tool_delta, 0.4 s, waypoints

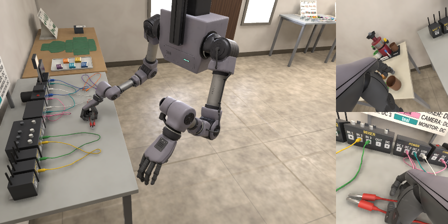R -429 896 1149, 9 94 -34, -99 6 -9, 6, tips 16 31 109, 22 61 110, 5 43 74, -11 40 66, -27 38 59. L -10 635 561, 0 100 0, 71 0 70, 96, tips 15 12 123, 26 -106 124, 5 -106 125, -16 -106 122, -40 -102 103. Base. Camera 897, 4 57 82, 100 -6 0

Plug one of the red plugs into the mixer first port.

R499502504500500499501t500500500i500500500m500500499r500500500l500500499 L500500501t500500500i500500500m500500500l500500500 B500500500
